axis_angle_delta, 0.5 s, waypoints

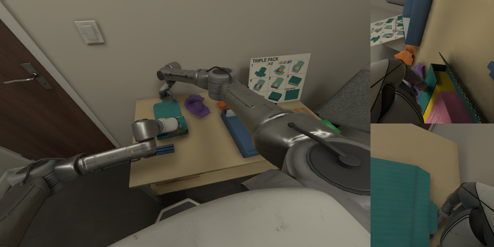R 794 -166 13, -18 -26 -95, 56 77 -32, 25, tips 15 22 122, 17 80 124, 7 47 80, -11 43 72. L 547 -103 47, 62 -8 -78, 9 99 -3, 71, tips 9 8 133, 16 -111 134, 7 -47 80, -11 -43 71. Base. Camera 125 -27 594, 59 -23 -78, -36 -93 0

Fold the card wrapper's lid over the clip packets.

right position: -0.1 -0.3 -1.0; rotation: 0.83 -0.49 0.29 17.6; gripper: 2.5; thumb: 0.0 0.0 0.0; middle: 0.0 -0.1 0.0; ring: 0.0 0.0 0.0
left position: 0.2 0.3 -1.0; rotation: 0.40 0.53 0.75 1.2; gripper: 5.6; thumb: 0.1 -0.3 0.0; index: 0.3 1.0 0.3; middle: 0.0 0.0 0.0; ring: 0.0 0.0 0.0
base: 0.0 0.0 0.0
